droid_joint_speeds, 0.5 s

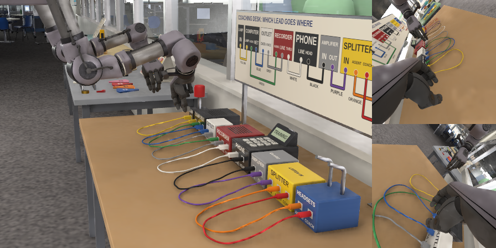R joints 11 1 97 37 -93 -82, 479 -176 933, 19 -1 -98, 7 100 0, 29, tips 15 25 124, 22 69 125, 5 69 125, -11 40 67, -27 37 59. L joints 17 1 90 38 -94 -81, 505 178 936, 15 1 -99, -8 100 0, 29, tips 15 -25 124, 22 -69 126, 5 -69 125, -11 -40 66, -27 -38 60. Torso joints 603. Base. Camera -171 -1613 1291, 41 88 -26, 91 -42 0

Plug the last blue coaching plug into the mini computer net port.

[-0.11, -0.05, 0.38, -0.05, -0.23, 0.15, 0.69, 0.000, 0.000, 0.000, 0.000, 0.000, 0.000, 0.000, 0.000, 0.000, 0.000, 0.000, 0.000, 0.000, 0.000, 0.000, 0.00, 0.01, 0.21, 0.03, -0.16, 0.13, 0.70, 0.000, 0.000, 0.000, 0.000, 0.000, 0.000, 0.000, 0.000, 0.000, 0.000, 0.000, 0.000, 0.000, 0.000, 0.000, 0.000, 0.000, 0.000, 0.000]
